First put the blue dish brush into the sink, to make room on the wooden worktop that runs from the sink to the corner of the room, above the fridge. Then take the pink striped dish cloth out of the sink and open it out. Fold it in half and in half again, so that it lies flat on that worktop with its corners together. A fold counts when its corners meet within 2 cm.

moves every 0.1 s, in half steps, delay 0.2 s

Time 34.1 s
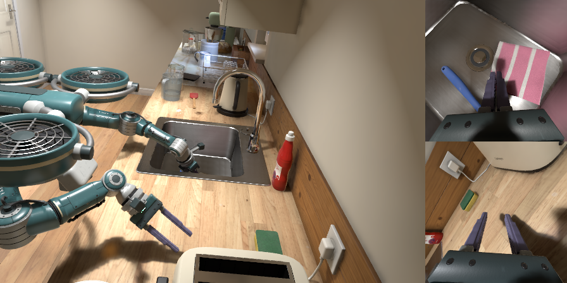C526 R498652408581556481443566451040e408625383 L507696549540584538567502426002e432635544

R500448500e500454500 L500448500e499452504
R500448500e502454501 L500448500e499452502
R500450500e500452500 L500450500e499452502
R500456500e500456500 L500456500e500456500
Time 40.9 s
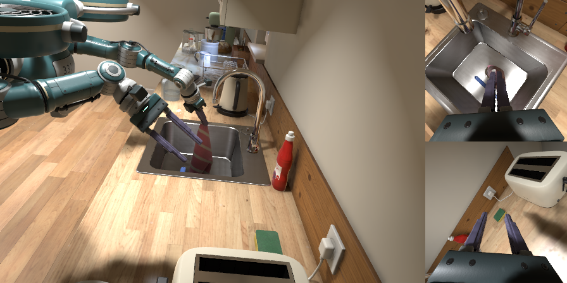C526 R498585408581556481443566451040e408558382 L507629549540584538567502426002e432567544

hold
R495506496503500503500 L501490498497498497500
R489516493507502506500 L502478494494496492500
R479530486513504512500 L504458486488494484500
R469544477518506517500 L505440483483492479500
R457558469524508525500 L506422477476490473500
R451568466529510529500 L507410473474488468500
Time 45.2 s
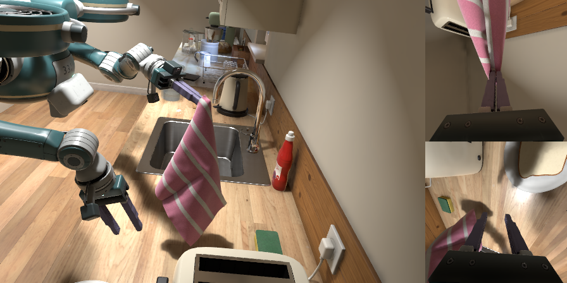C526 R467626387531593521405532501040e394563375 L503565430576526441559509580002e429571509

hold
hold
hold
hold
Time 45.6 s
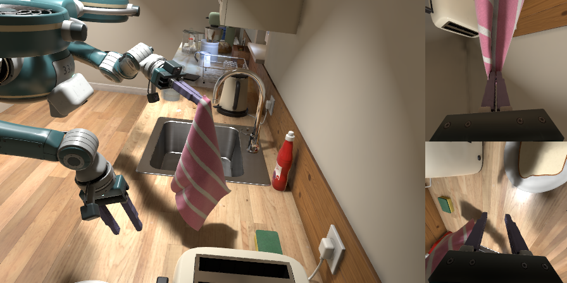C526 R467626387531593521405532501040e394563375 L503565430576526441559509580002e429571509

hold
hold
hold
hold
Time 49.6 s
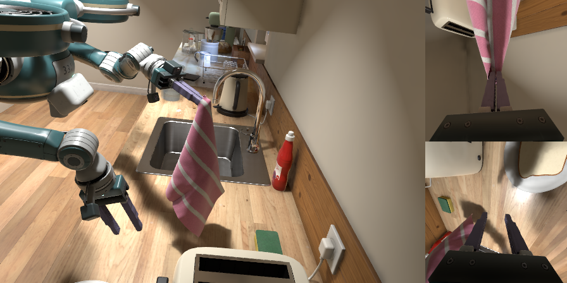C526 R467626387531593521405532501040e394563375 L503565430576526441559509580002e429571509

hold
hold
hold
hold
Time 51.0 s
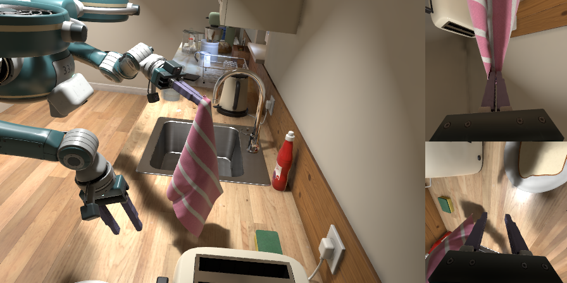C526 R467627387531593521405532501040e394563375 L503565430576526441559509580002e429571509

R527524514482472491500 L491522512540516482500
R535528518476466487500 L490526514549520478500
R538532519475462487500 L488528515554522477500
R540532519473460484500 L489530518556524476500
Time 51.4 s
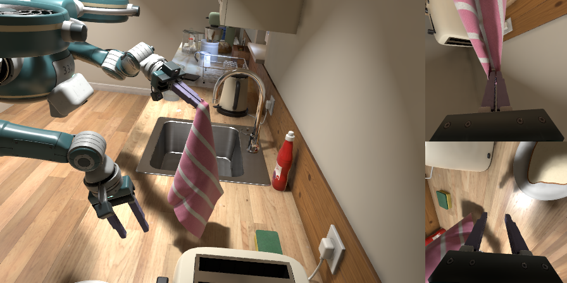C526 R471630389533593517408535484038e396565376 L502568432574531441565487575002e430569512

R540530519473460484497e531506517 L489530518556524476500
R537530523473460484500e526510518 L486530519559524475500
R539526523473460484500e526514519 L486528521559524475500
R536528526475462487500e527516522 L484530522556528476500
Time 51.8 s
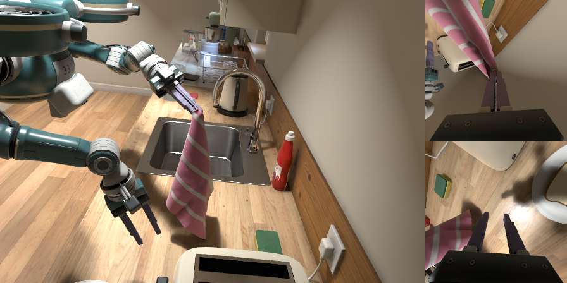C526 R479636393538592510420538454034e402567379 L500574435571541443570451552002e432566516

R534526528474462489497 L481532524556532478500
R531524531474462491500 L479532525555536480500
R530522533473460493500 L476530527555538480500
R529520537475460493500 L476530529555540480500
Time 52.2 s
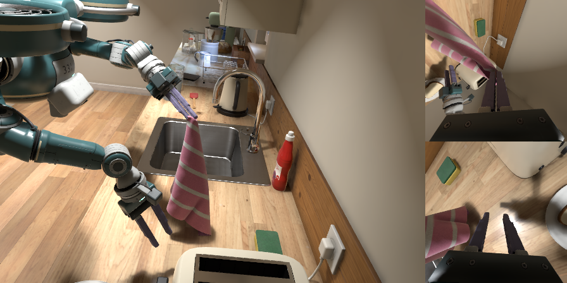C526 R486641398544590505438534429031e408570383 L496580440568551447566426514002e433563520

R527520538475462493496 L473530530553540481500
R527520538475462493500 L473530530555540482500
R527520538475462493500 L475530532555540482500
R525518536477462494500 L476528529551538481500e500472516
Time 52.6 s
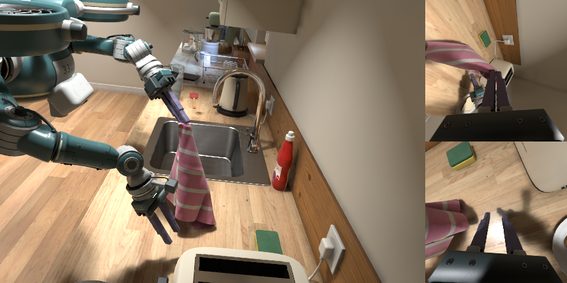C526 R492646405547588501461522410028e413572389 L491586445562561450553421470002e434559525

R524516534479466494500e521508529 L478526527546534484500e500478515
R518512526485476496500 L484518521534526489500
R514506516489484495500 L490510514522516494500
L494508507511508497500
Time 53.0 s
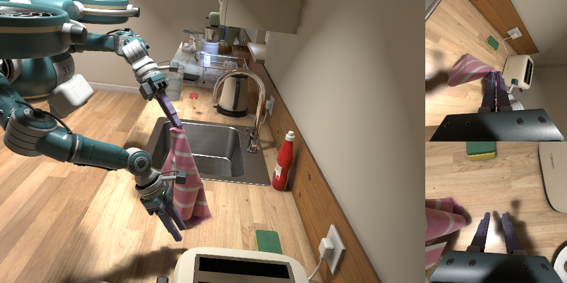C526 R496649412550587500485508402027e418575395 L487591451559569457532432434002e434555529

R501502502
hold
hold
hold
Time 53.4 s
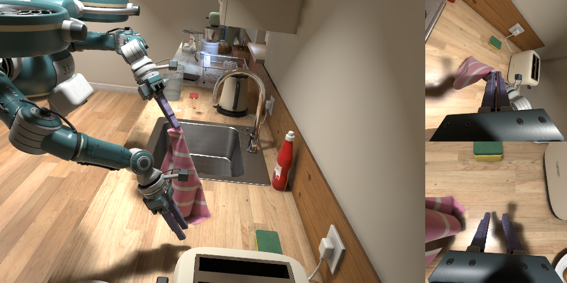C526 R498650414552586499490505401027e419575397 L486592452558571459527436428002e434554529

hold
hold
hold
hold
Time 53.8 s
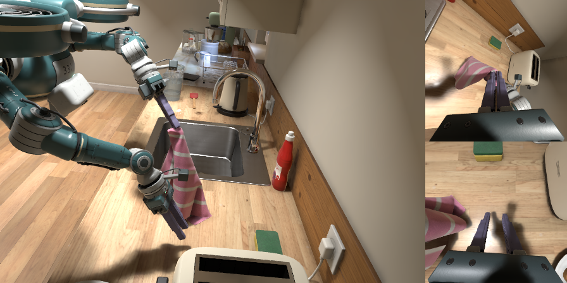C526 R498650414552586499490505401027e419575397 L486592452558571459527436428002e434554529

hold
hold
hold
hold
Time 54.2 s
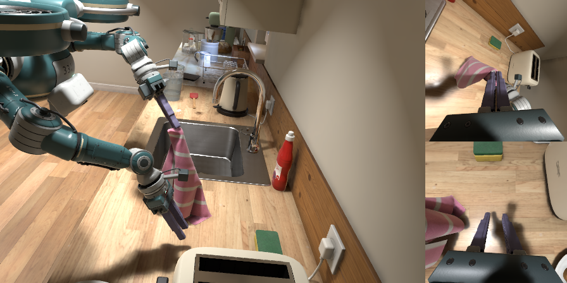C526 R498650414552586499490505401027e419575397 L486592452558571459527436428002e434554529

hold
hold
hold
hold
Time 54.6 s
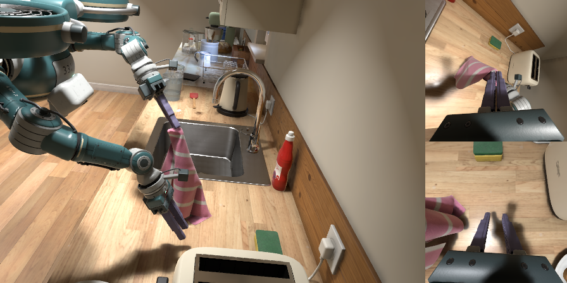C526 R498650414552586499490505401027e419575397 L486592452558571459527436428002e434554529

hold
hold
hold
hold
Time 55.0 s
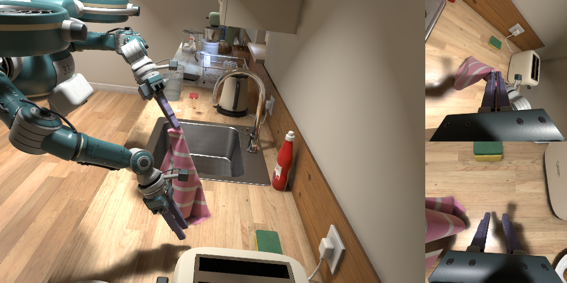C526 R498650414552586499490505401027e419575397 L486592452558571459527436428002e434554529

hold
hold
hold
hold
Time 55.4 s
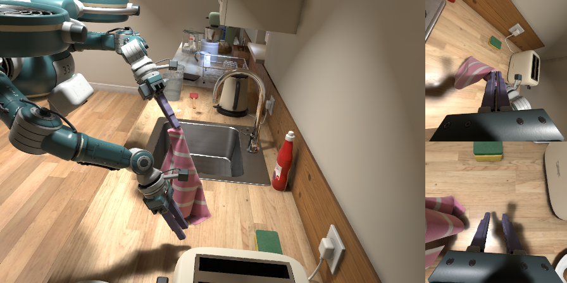C526 R498650414552586499490505401027e419575397 L486592452558571459527436428002e434554529

hold
hold
hold
hold
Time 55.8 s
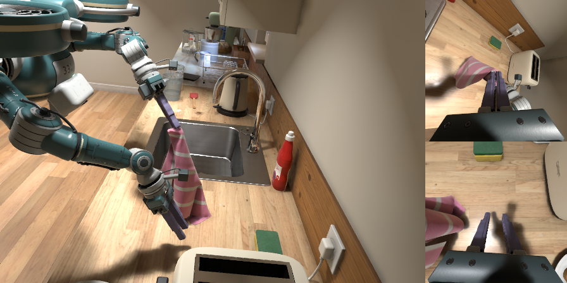C526 R498650414552586499490505401027e419575397 L486592452558571459527436428002e434554529

hold
hold
hold
hold
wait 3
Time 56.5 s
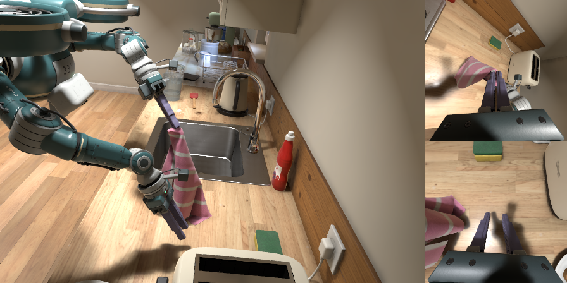C526 R498650414552586499490505401027e419575397 L486592452558571459527436428002e434554529

hold
hold
hold
hold
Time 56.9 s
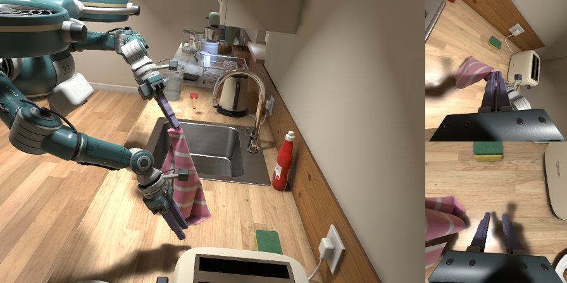C526 R498650414552586499490505401027e419575397 L486592452558571459527436428002e434554529

hold
hold
hold
hold
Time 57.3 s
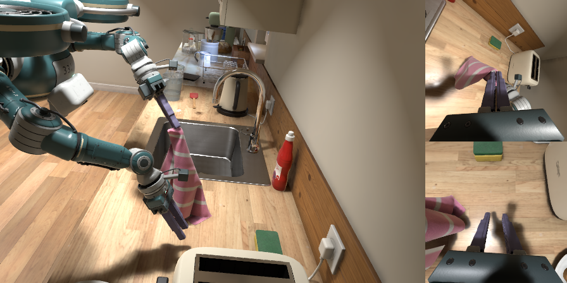C526 R498650414552586499490505401027e419575397 L486592452558571459527436428002e434554529

hold
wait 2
R502502507501496498497 L499500504
R504504516499492496492 L496500507500502500500
R508510531499486489500 L490502514500506500500
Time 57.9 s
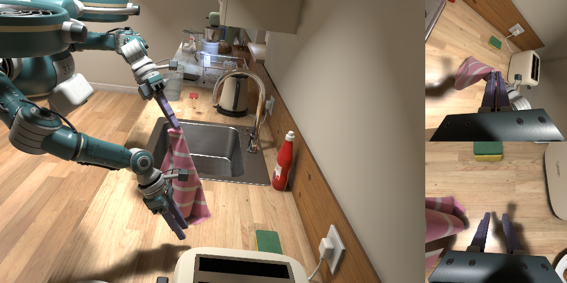C526 R498650414552586499490505401027e419575397 L486592452558571459527436428002e434554529

R511514542498480485487 L486502519500508500500
R513516551497476481500 L484502522501508502500
R514516554497476481496 L485502523501508502500
R512514553498478483500 L486502521501508502500
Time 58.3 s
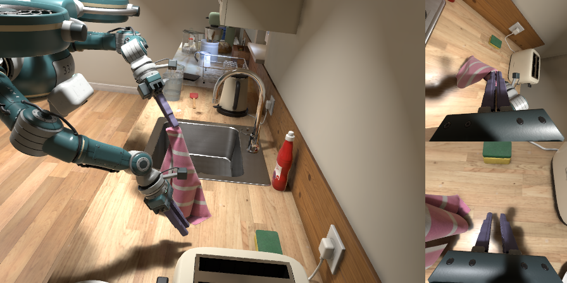C526 R499651419557582503498505400015e419577398 L484592455557571458525436427002e434555533

R513514551500480485500 L486502521500508500500
R512514547499484487500 L488502515500506500500
R515514545501488490500 L492502512500504500500
R513514545500488492500
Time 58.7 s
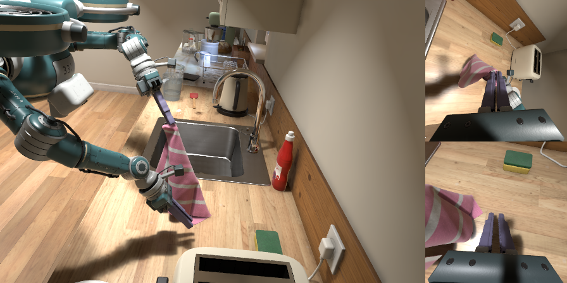C526 R502654429565576511514503401011e419582401 L481592459554571455522437426002e433555539

R513514543500488492497 L499500502
R511514542500490492500
R512512539500490492500
R510510532500492494500
